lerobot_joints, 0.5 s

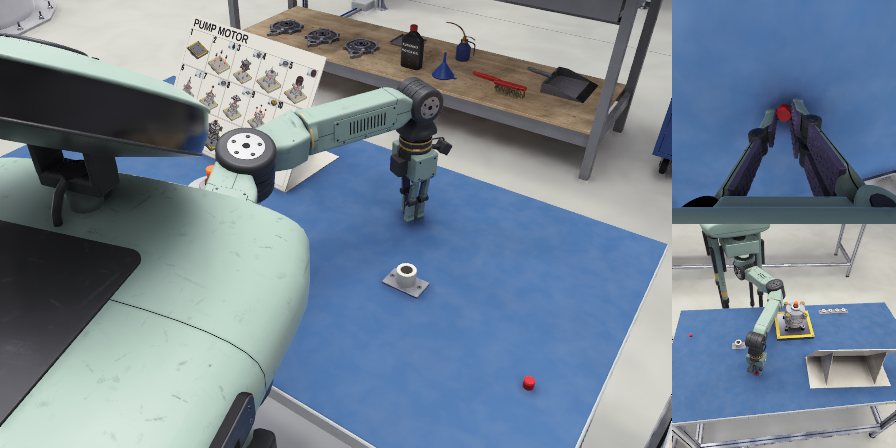R joints -16 102 97 59 76 90 0, 865 -154 22, 0 0 -100, -67 -74 0, 16. Torso joints 617. Base. Camera -195 -334 796, 76 24 -61, 30 -95 0
{"j1.pos": -16.1, "j2.pos": 102.4, "j3.pos": 97.5, "j4.pos": 59.1, "j5.pos": 75.5, "j6.pos": 89.8, "j7.pos": 0.2, "grip.pos": 13, "t1.pos": 617.3, "forward.pos": 0.0, "left.pos": 0.0, "turn_left.pos": 0.0}

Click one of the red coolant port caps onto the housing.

{"j1.pos": -19.8, "j2.pos": 107.1, "j3.pos": 94.5, "j4.pos": 64.4, "j5.pos": 72.7, "j6.pos": 93.2, "j7.pos": -2.5, "grip.pos": 7, "t1.pos": 617.3, "forward.pos": 0.0, "left.pos": 0.0, "turn_left.pos": 0.0}
